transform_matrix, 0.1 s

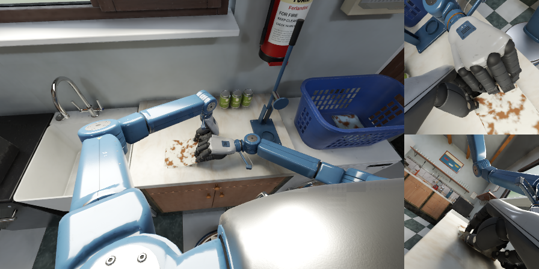R 550 157 942, 1 72 -70, 0 70 72, 0, tips 21 55 177, 31 77 178, 5 75 179, -18 71 173, -39 73 155. L 669 155 941, 0 57 -82, 1 82 57, 0, tips 22 -52 177, 32 -74 179, 5 -72 179, -18 -70 173, -39 -73 155. Camera 122 185 1791, 56 -5 -82, -9 -100 0
right matrix: -1.000 0.004 0.009 0.550 0.010 0.699 0.715 0.157 -0.003 0.715 -0.699 0.942; gripper: 0.000; thumb: 0.021 0.055 0.177; index: 0.031 0.077 0.178; middle: 0.005 0.075 0.179; ring: -0.018 0.071 0.173; little: -0.039 0.073 0.155
left matrix: -1.000 0.007 -0.003 0.669 0.004 0.823 0.567 0.155 0.007 0.567 -0.824 0.941; gripper: 0.000; thumb: 0.022 -0.052 0.177; index: 0.032 -0.074 0.179; middle: 0.005 -0.072 0.179; ring: -0.018 -0.070 0.173; little: -0.039 -0.073 0.155

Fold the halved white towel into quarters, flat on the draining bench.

right matrix: -1.000 0.003 0.010 0.550 0.009 0.735 0.677 0.146 -0.005 0.678 -0.735 0.931; thumb: 0.026 0.095 0.159; index: 0.028 0.056 0.169; middle: 0.006 0.062 0.172; ring: -0.018 0.070 0.172
left matrix: -1.000 0.006 -0.001 0.669 0.004 0.866 0.501 0.144 0.004 0.501 -0.866 0.930; thumb: 0.026 -0.094 0.158; index: 0.028 -0.052 0.169; middle: 0.007 -0.059 0.172; little: -0.039 -0.074 0.155
